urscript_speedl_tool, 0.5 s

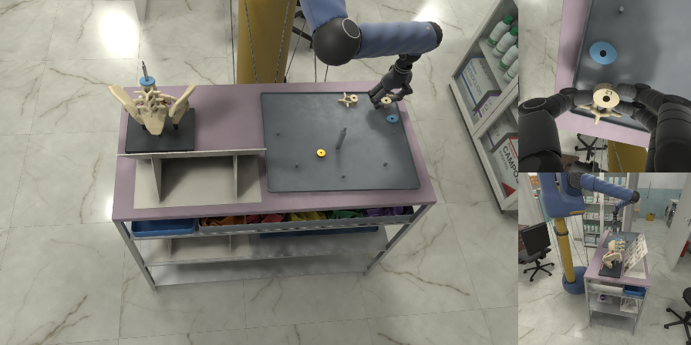R 565 1251 1065, 0 100 0, -95 0 -31, 31, tips 0 -27 158, 15 26 160, -15 27 160. Base. Camera 2159, 5 86 51, 100 -6 0

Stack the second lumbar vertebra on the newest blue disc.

speedl(in_tool([0.000, 0.000, -0.025, 0.00, 0.00, 0.00]), a=5)
rq_move(228)
set_thumb([0.000, 0.000, 0.000])
set_index([0.000, 0.000, 0.000])
set_middle([0.000, 0.000, 0.000])
set_base([0.000, 0.000, 0.000])
